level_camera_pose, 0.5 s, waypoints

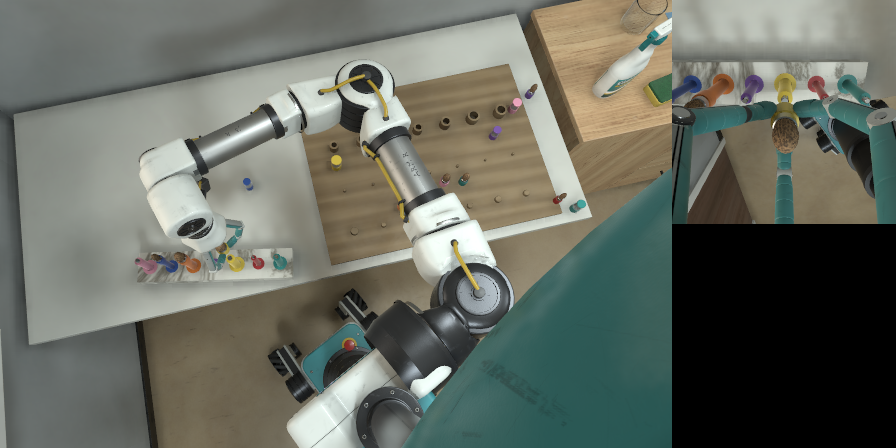R -241 1023 220, -1 100 0, 88 0 -47, 18, tips 0 -14 197, 13 8 198, -14 9 198. Base. Camera 1212, 0 97 26, 100 0 0
R440756305499600500588500453018t500500500i500500500m500500500 B500500500

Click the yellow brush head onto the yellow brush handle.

R440762304500600500588500453016t500521492i469485486m531482485
